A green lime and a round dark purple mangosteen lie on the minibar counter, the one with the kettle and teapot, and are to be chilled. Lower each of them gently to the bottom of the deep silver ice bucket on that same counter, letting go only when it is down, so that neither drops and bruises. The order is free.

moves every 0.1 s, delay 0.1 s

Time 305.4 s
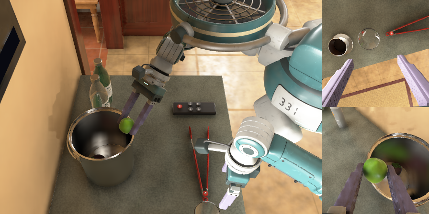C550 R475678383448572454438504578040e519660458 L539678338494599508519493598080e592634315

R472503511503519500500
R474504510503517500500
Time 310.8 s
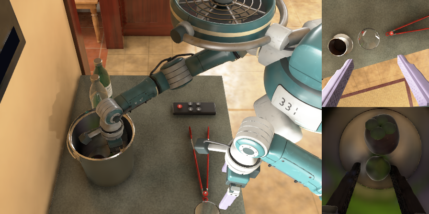C550 R465731388496600494465504593053e513665423 L539678338494599508519493598080e592634315

R491470497498500507500
R490464496497500508500
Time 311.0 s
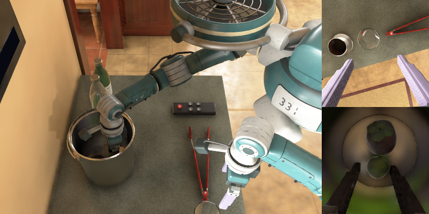C550 R463724387491599493465503594053e512665426 L538678338494599508519493598080e592634315

R491461497497500509500
R492457497497500510500
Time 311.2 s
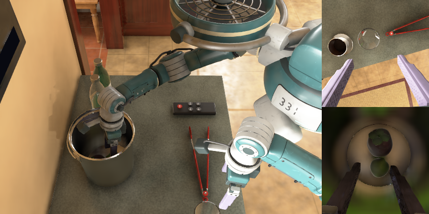C550 R461716387484598491465503593053e512663429 L539678338494599508519493598080e592634315

R494455499497500512500
R496453500496500514500
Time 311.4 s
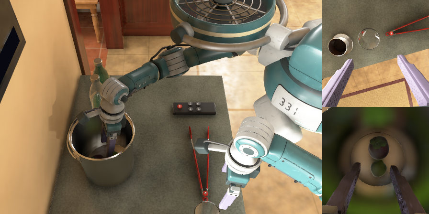C550 R459707386476596489464502593053e511662433 L538678338494599508519493598080e592634315

R499452501495500515527
R501452502495501515500e501495518
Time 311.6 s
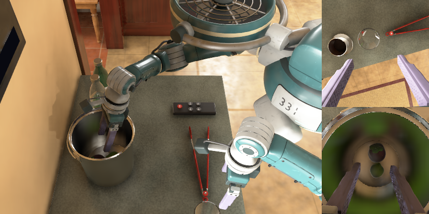C550 R459697387465593485464501593053e511660438 L539678338494599508519493598080e592634315

R504455503495501514500
R506466503494500515500
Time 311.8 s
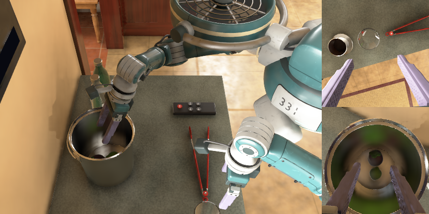C550 R460687387455588482465501594061e511659441 L539678338494599508519493598080e592634315

R507478504494500516500
R508486505494500517500
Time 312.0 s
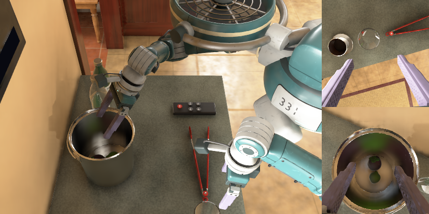C550 R461682388445581479465501594079e513659447 L538678338494599508519493598080e592634315

R508489504493500518500
R508489503494500516500
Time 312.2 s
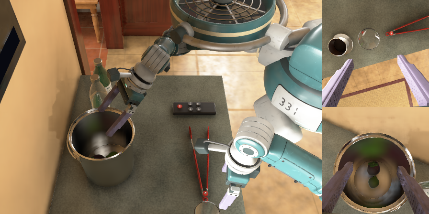C550 R464679389433570474465501594080e516658454 L539678338494599508519493598080e592634315

R507488502495499514500
R505488501497499510500
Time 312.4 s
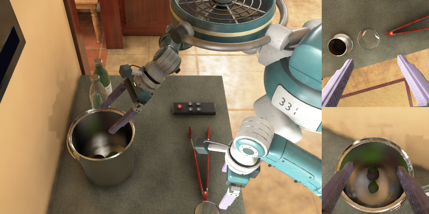C550 R465676390427562472464500593080e518657458 L539678338494599508519493598080e592634315

R504490501498500507500
R502494501
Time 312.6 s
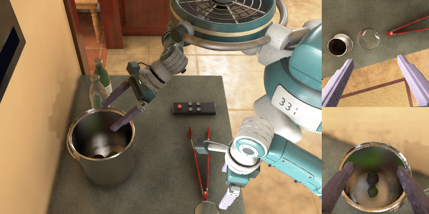C550 R466675390425559471464500593080e518656459 L539678338494599508519493598080e592634315

hold
R500500500500500500500
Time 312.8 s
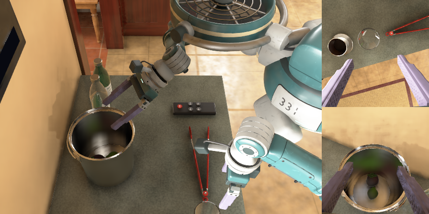C550 R466674390424558471465500593080e518656460 L539678338494599508519493598080e592634315

hold
R500500500
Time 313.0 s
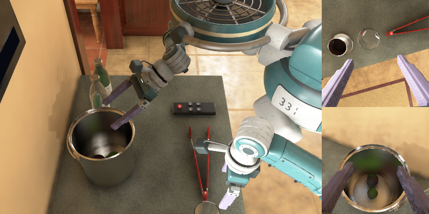C550 R466674390424558471464500593080e518656460 L539678338494599508519493598080e592634315

hold
hold
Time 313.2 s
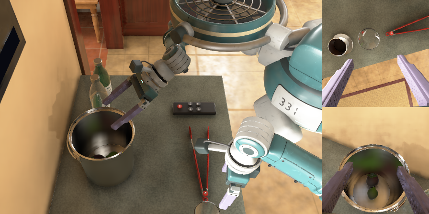C550 R466674390424558471464500593080e518656460 L539678338494599508519493598080e592634315

hold
hold
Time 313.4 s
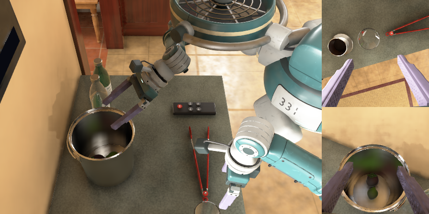C550 R466674390424558471464500593080e518656460 L539678338494599508519493598080e592634315

hold
hold
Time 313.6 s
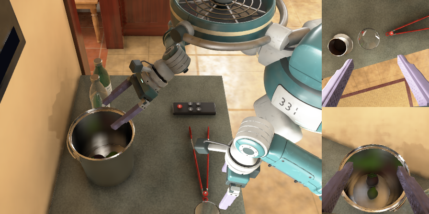C550 R466674390424558471464500593080e518656460 L539678338494599508519493598080e592634315

done
